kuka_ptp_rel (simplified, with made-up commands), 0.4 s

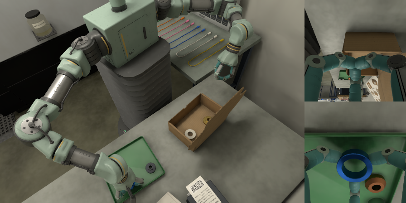R joints 92 63 -122 95 -111 71 -35, 452 -426 23, 0 0 -100, -68 -74 0, 44, tips 0 -31 136, 25 16 132, -26 14 132. L joints 64 61 -65 115 -109 89 52, 431 219 149, 0 -47 -88, 87 44 -23, 0, tips 0 7 132, 6 -3 133, -5 -3 133. Torso joints 366. Base. Camera 719 -405 869, -49 34 -80, 68 72 -12

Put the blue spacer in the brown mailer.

R: PTP_REL {A1 4.77, A2 -1.65, A3 1.89, A4 7.86, A5 -2.61, A6 7.03, A7 11.16}
R: GRIP(28.9)
L: PTP_REL {A1 0.01, A2 -0.04, A3 -0.02, A4 -0.11, A5 0.01, A6 0.02, A7 -0.07}
